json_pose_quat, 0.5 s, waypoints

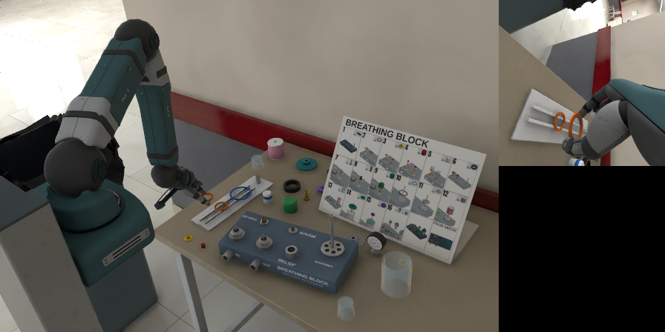R 474 168 102, 45 -27 -85, 52 86 0, 26, tips 16 18 124, 15 74 126, 6 44 67. Base. Camera -282 -839 996, 58 61 -54, 66 -74 -12
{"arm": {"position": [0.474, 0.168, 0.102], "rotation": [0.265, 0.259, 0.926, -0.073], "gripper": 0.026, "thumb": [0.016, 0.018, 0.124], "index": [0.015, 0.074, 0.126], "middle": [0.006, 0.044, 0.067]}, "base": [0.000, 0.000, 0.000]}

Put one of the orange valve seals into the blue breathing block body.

{"arm": {"position": [0.459, 0.104, 0.116], "rotation": [0.259, 0.318, 0.908, -0.090], "gripper": 0.011, "thumb": [0.016, 0.024, 0.124], "index": [0.015, 0.068, 0.125], "middle": [0.006, 0.045, 0.065]}, "base": [0.000, 0.000, -0.001]}
